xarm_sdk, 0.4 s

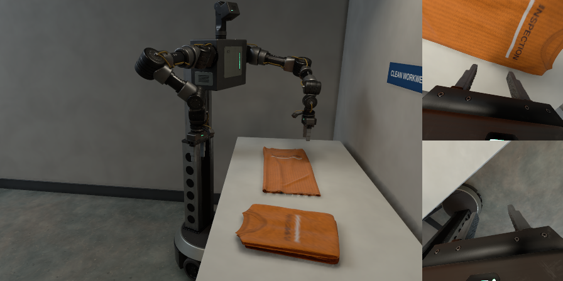R 219 -501 192, -1 0 -100, -1 -100 0, 65. L 547 137 171, 0 0 -100, -47 88 0, 65. Base. Camera 972 -1609 684, -50 81 -30, 85 52 -1
right.set_servo_cartesian([219.0, -501.1, 191.7, 180.0, 0.4, -0.4])
right.set_gripper_position(500)
left.set_servo_cartesian([547.0, 136.8, 171.0, 179.8, -0.1, -151.7])
left.set_gripper_position(506)
base.move(0.0, 0.0, 0.0)

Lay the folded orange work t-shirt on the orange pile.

right.set_servo_cartesian([219.2, -500.5, 191.9, 180.0, 0.2, -0.1])
left.set_servo_cartesian([545.2, 138.2, 171.6, 179.9, 0.0, -151.7])
base.move(22.2, -0.5, -3.0)
